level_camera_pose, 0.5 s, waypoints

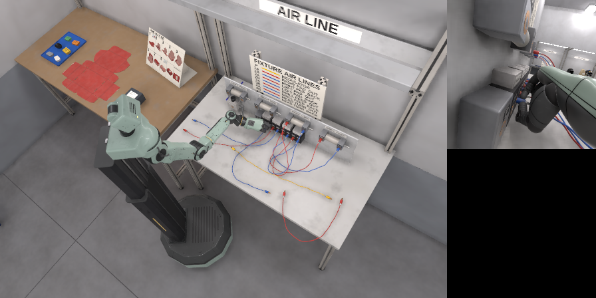R 12 1876 1232, 61 78 11, 70 -47 -54, 0, tips 19 43 128, 24 68 131, 8 54 76, -13 51 68. Base. Camera 1925, -13 86 50, 99 15 0
R503969558561578511570453446000t500500500i500500500m500500500r500500500 B500500500

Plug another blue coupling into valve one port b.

R502969557561578512570453447000t506522487i505477485
